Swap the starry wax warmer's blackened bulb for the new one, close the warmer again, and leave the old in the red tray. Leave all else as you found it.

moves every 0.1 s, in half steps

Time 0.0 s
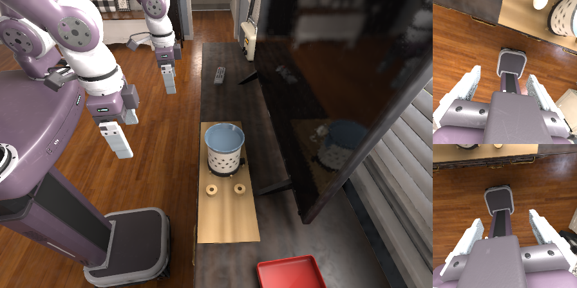C548 R450585333500600500514500401094e405477316 L462597408500600500513500401094e416487405

R498498499 L498498499
B505500500
B517500500
B531500500
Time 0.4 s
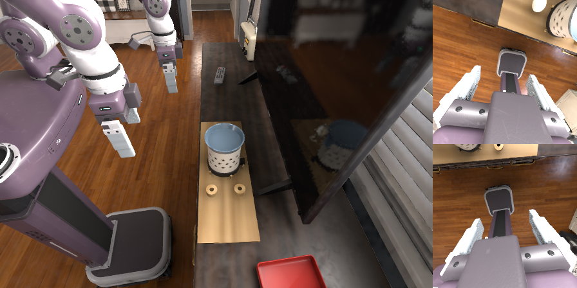C548 R453584334501600500513500401094e408477317 L464596408501600500513500401094e419487406

B540500500
B541500500
B533500500
B518500500
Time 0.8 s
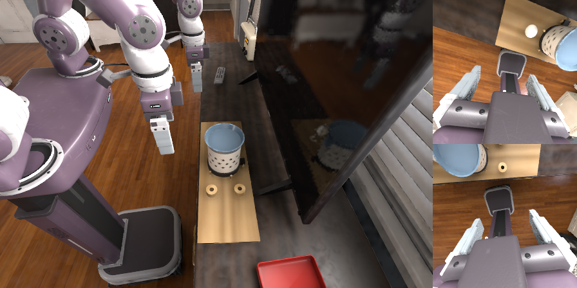C548 R473586336499600500513500401094e424477319 L484598411499600500513500401094e435487408

hold
hold
hold
hold
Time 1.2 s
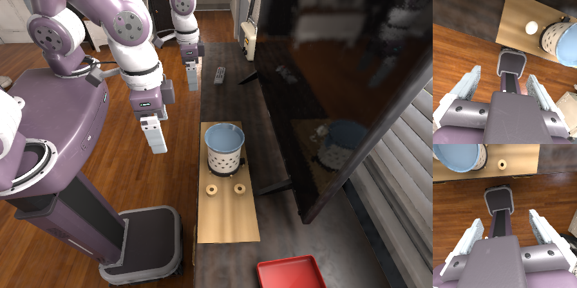C548 R468584336501600500514500401094e424477319 L480596410501600500513500401094e435487408

hold
hold
hold
hold
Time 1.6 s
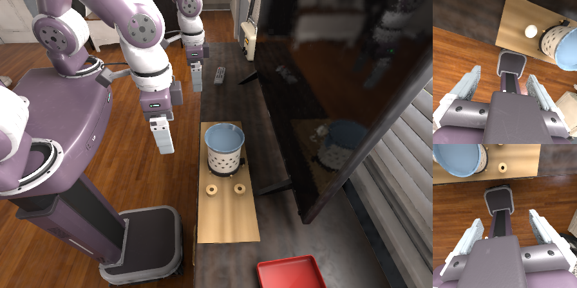C548 R471585336499600500513500401094e425477319 L483597411499600500513500401094e436487408

hold
hold
R502508501500514500495 L508506484494496498492
R506516502500528500489 L517516467486492496476
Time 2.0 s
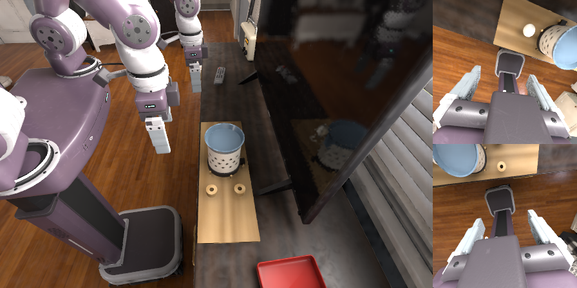C548 R470586336500600500507500400083e426477319 L482598408501600497515497401079e437488408

R503518503500536500500 L525526451479486494500
R501516502500538500495 L532530440473482491485
R498516501500538500500 L537532431471480490500
R498518501501538498494 L540530428470480490485
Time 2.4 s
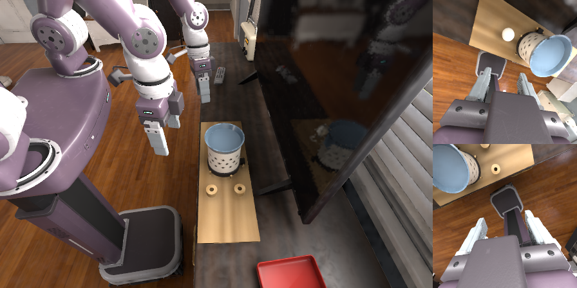C548 R471590337499600500479500402072e429479321 L490605396507598480527478406041e443492407

R499520502501538498500 L539530430470480490500
R501520502500538500495 L535528437471482490494
R501518502500538500500 L527520453477486492500
R499518502500538500494 L518510470483490494500
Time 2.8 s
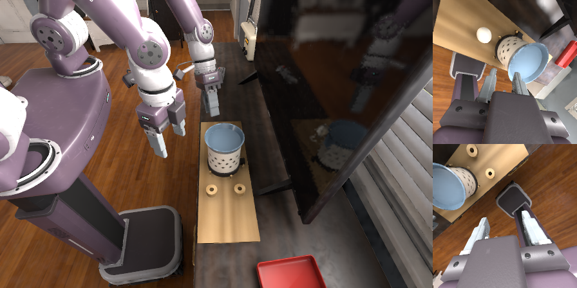C548 R472594337500600500452499412061e433481322 L497611384515592464536461415034e449499405

R498518501501538498500 L508502484
R499518504501538498495
R499518504500538500500
R501518502500536500495 L498498499
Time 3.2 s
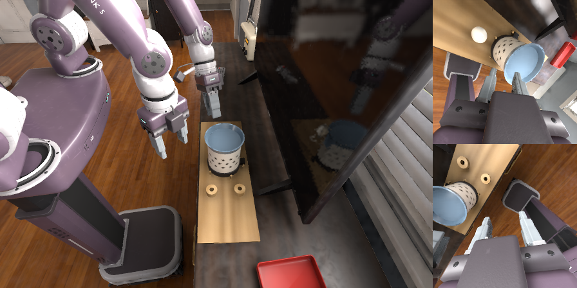C548 R472599338500600500429499429051e436483324 L498611383517591462537459417034e449500405

R501518502501534498500
R499516502501530498500
R498508499500518500500
R498502499
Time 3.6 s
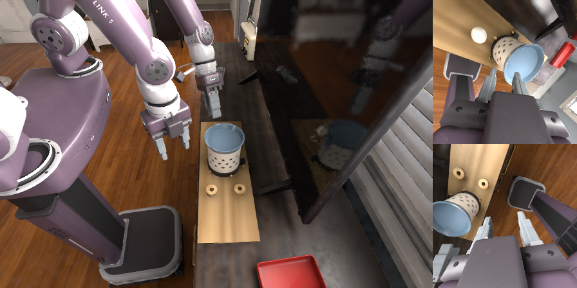C548 R473602338500600500418500443051e439484325 L498611383517591462537459417034e449500405

hold
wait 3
R496498499 L496498499
R496496499
hold
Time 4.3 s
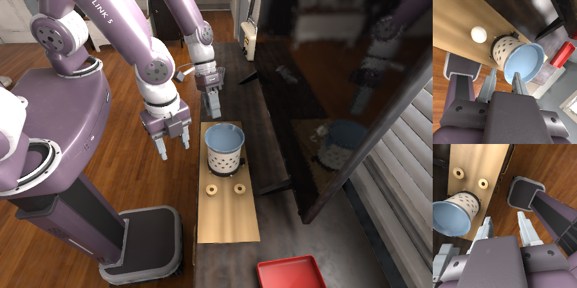C548 R472601338500600500418500443051e439484325 L498611383517591462537459417034e449500405

hold
L498498499
L499500498500500500503
L502514492
L508530486500500500493
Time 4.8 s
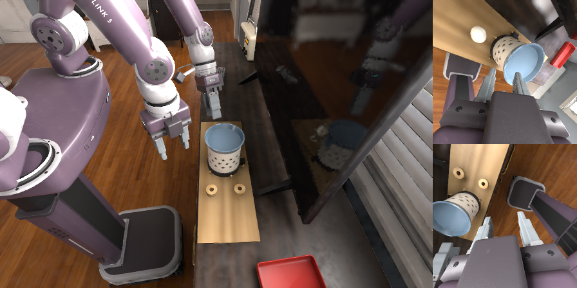C548 R472601338500600500418500443051e439484325 L498611382517591462537459417037e450501405

L509538482500500500494
L509536482
L504530486501500498495
L501520490
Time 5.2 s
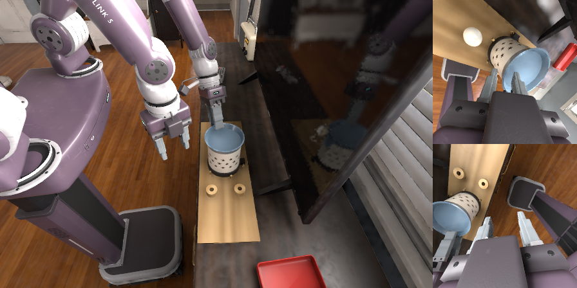C548 R472601338500600500418500443051e439484325 L500620378516591462537459417029e454508402

L499508496
L498502499
hold
L498498499500500500494
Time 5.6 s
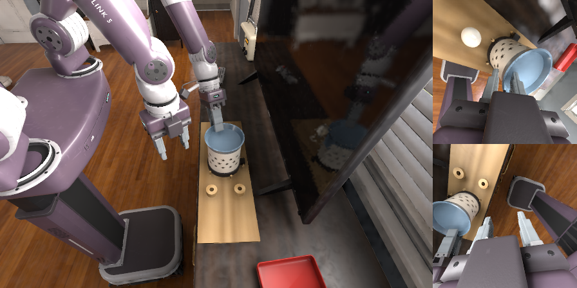C548 R472601338500600500418500443051e439484325 L500621378517591462537459417026e455509402

hold
L498498499500500500494
hold
L498498501498500499495
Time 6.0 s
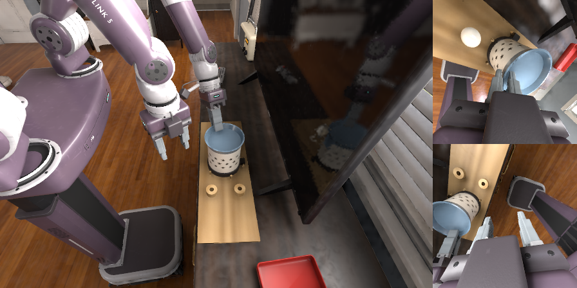C548 R472601338500600500418500443051e439484325 L500621377517591462537459417014e455509402

hold
L498498499500500500497
hold
hold
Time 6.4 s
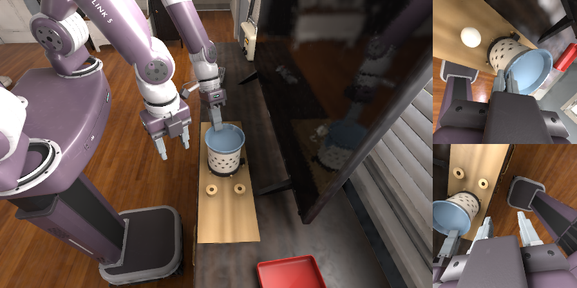C548 R472601338500600500418500443051e439484325 L500621378517591462537458417007e455509402

hold
L498482501
L496466507
L494464530
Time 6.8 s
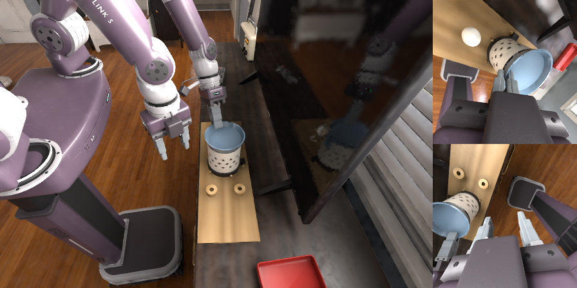C548 R472601338500600500418500443051e439484325 L500618378517591462537459417007e454506402

R498500501 L493472558
R510504511500502500500 L485482587
R525508523 L481490605
R546514539 L479496612
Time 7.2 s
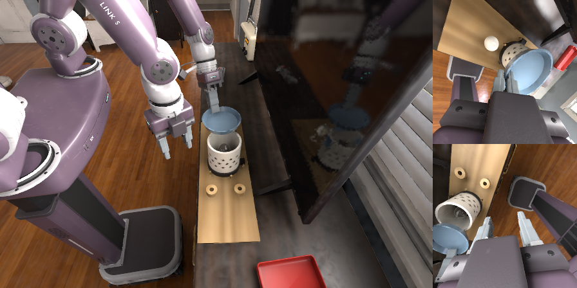C548 R475602340500600500418500443051e442486327 L498614395517591462537458417007e451503413

R559518551501502498500 L479496612
R564520554 L479498610
R563518552 L480500608
R563518552502502499500 L481508603
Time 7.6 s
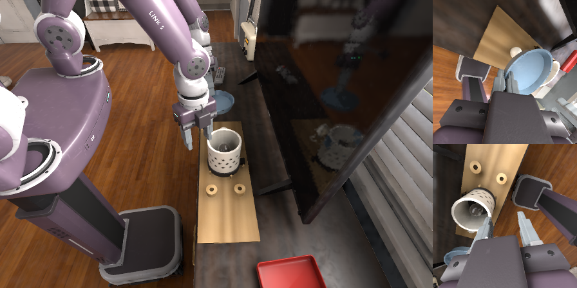C548 R488607351500600499417499444051e451493334 L494614418517591461537458417007e448504427

R563520552 L482520592
R563522552501502498500 L482552576
R560520549501502498500 L484580560
R545514534 L487588548
